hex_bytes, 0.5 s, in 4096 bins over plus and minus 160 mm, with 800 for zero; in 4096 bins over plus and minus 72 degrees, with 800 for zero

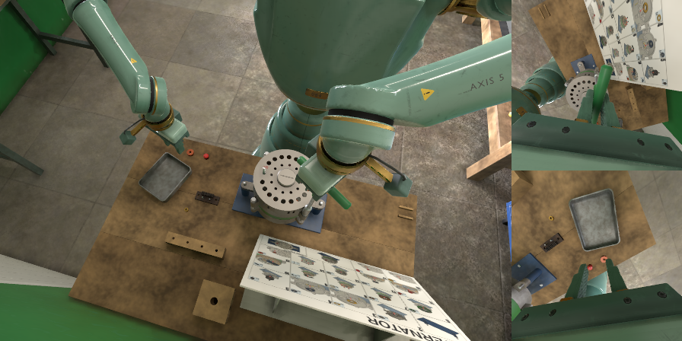R -217 683 382, 0 100 1, -82 0 58, 33. L 118 477 185, 1 100 0, -76 1 -65, 14. Base. Camera 1574, 0 91 41, 100 0 0

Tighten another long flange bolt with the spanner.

800800800800800800B358018058017F77FE666FFF800800800
